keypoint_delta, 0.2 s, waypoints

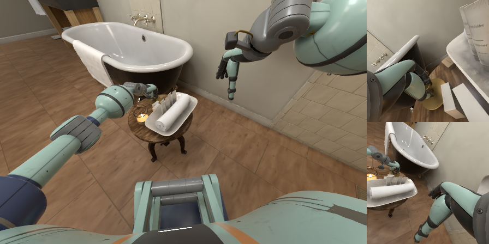R 138 231 353, 0 100 0, -10 0 99, 96, tips 15 -12 123, 21 106 124, 4 106 125, -13 107 122. L -189 520 643, 3 97 22, -39 21 -89, 8, tips 15 -33 125, 21 -59 126, 4 -54 125, -12 -51 122. Camera 1002, 0 77 64, 100 0 0

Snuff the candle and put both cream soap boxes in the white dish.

R500500500500500500500500500 L498465503502498506496502492t500496499i499505499m500502499r500500500
